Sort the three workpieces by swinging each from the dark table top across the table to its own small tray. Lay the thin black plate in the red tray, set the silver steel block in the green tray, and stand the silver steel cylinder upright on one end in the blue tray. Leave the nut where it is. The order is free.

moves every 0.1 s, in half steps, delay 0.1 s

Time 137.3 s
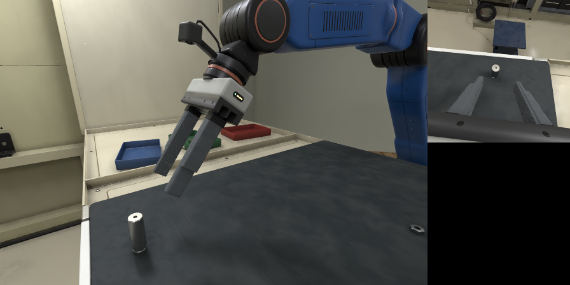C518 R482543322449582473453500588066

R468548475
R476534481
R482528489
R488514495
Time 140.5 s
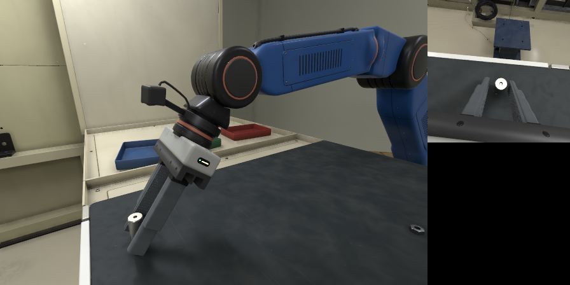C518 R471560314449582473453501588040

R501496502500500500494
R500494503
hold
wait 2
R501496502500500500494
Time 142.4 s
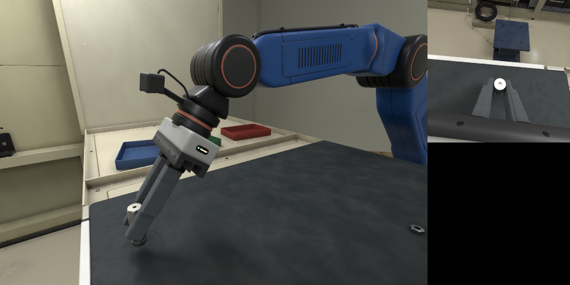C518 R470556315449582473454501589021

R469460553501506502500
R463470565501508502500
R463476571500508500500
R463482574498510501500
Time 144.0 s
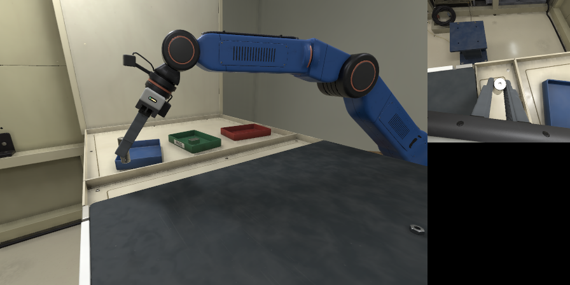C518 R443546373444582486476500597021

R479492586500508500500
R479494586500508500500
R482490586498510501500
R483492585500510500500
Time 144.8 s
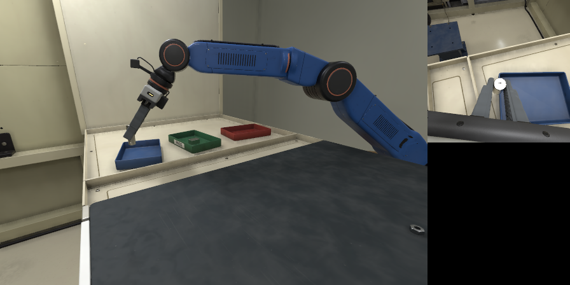C518 R434545407443582493489500599021

R490504584500508500500
R495508583500508500500
R498510575500508500500
R496528561500508500500
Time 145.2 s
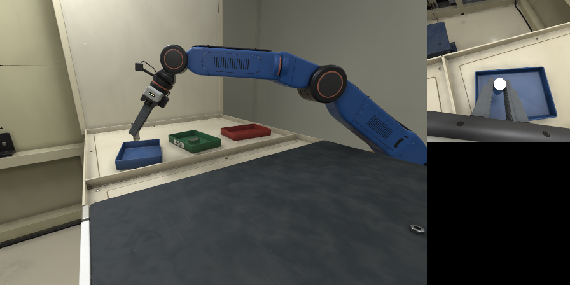C518 R431547424443582496494501600021

R496546545
R498554525501504502500
R500548513
R504538502
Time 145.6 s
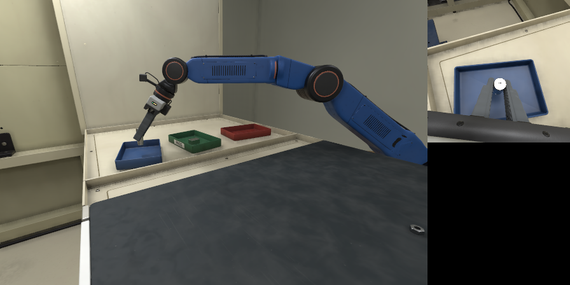C518 R430556434443582499498500600021

R504530502
R504516502
R503504503
R503498503
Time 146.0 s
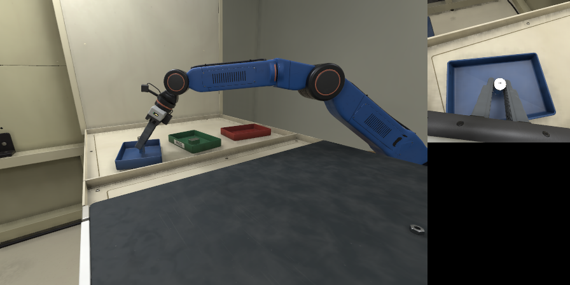C518 R430563434442582499499500600021

hold
hold
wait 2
R501496502
R500500500
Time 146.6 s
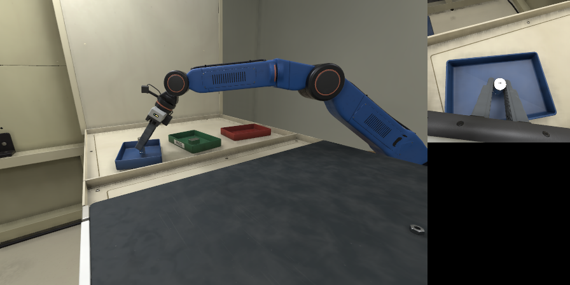C518 R430564434442582499499500600021

R498502501
R500500500
R501498502
R503498500
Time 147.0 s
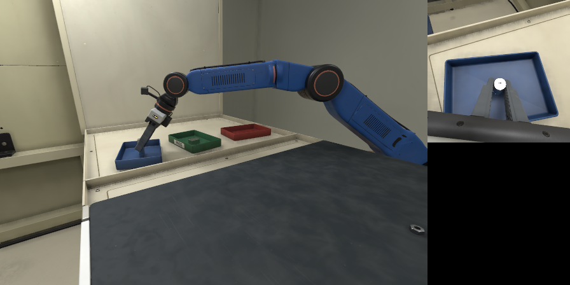C518 R430565434442582499499500600021

R501498502
R501498502
hold
R503496500
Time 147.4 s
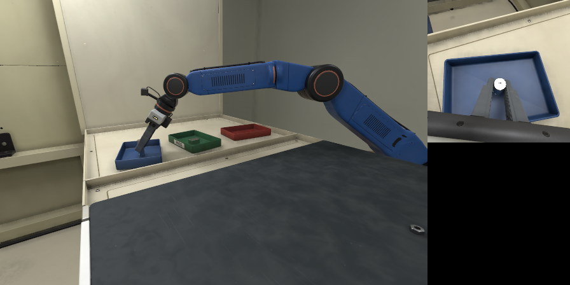C518 R430566434443582499499500600021

R503496500
R500498500
R501498502
R501494502
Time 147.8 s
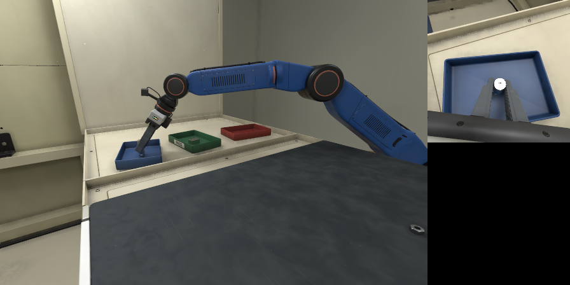C518 R430566434442582499499500600021

hold
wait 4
R501496502500500500515
R501496502500500500506
hold
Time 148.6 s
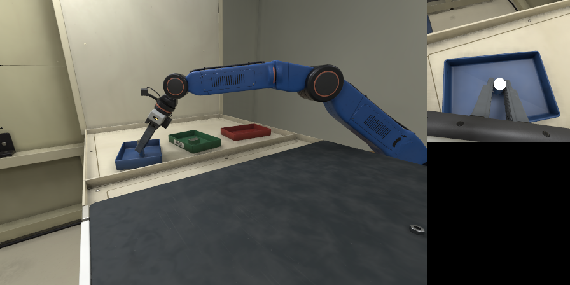C518 R430566434443582499499500600021

hold
R503496500498500501505
hold
hold
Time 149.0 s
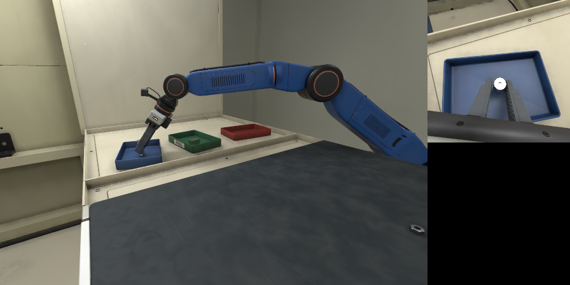C518 R430567434442582499499501600027

hold
R500494500500500500522
hold
hold
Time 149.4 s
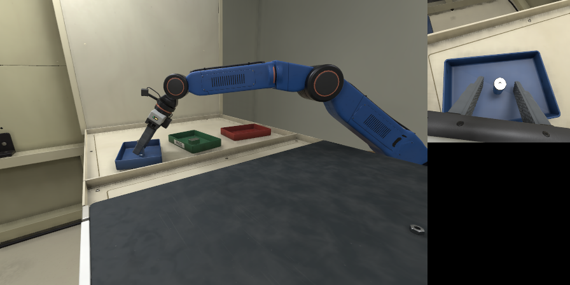C518 R430566434442582499499501600064

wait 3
R504492502
R510488502
R515480503
R518472503500500500505
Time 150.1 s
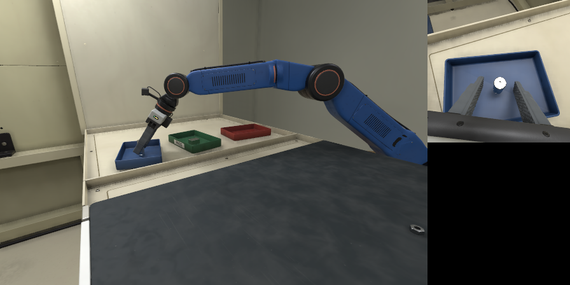C518 R431566434442582499499501600064

R525458502
R531448503500500500512
R535436501
R537432503500500500516
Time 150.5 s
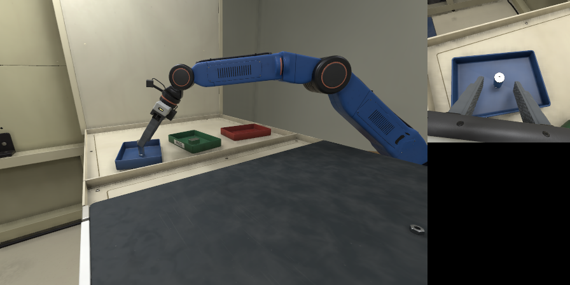C518 R436558435442582499499501600069

R534430503
R530428501
R528428500
R527426498
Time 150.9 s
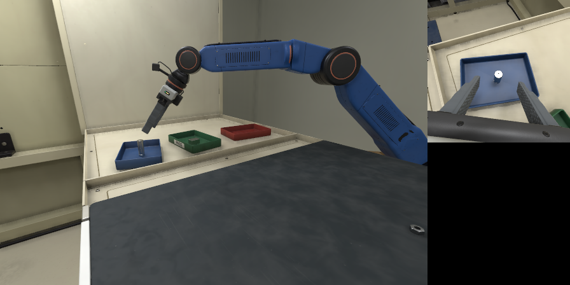C518 R442544435442582499499501600080

R524430501
R518436500
R515444503
R513458502
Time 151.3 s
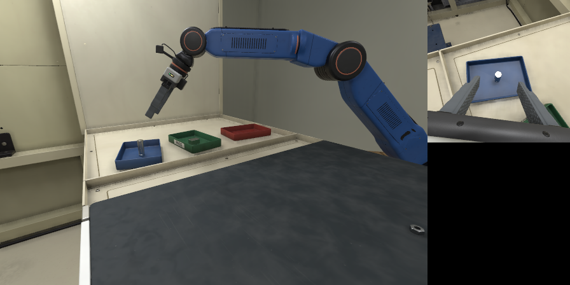C518 R446531434442582499499501600080

R507472502
R504482502
R501490502
R501492502
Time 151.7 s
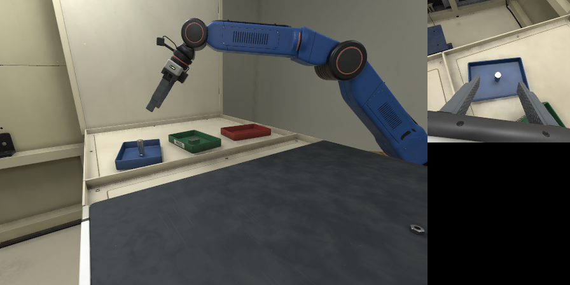C518 R447527435442582499499501600080

hold
hold
hold
hold
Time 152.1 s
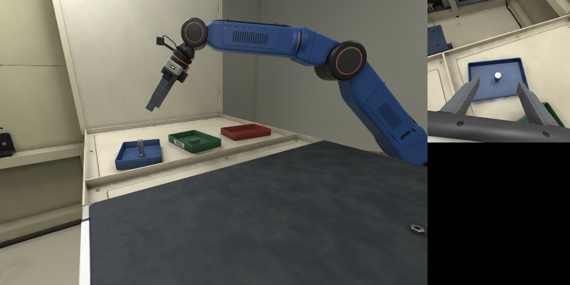C518 R447527435442582499499501600080

hold
hold
hold
hold
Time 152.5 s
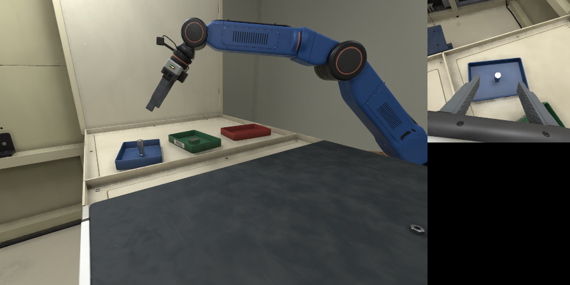C518 R447527435442582499499501600080

done
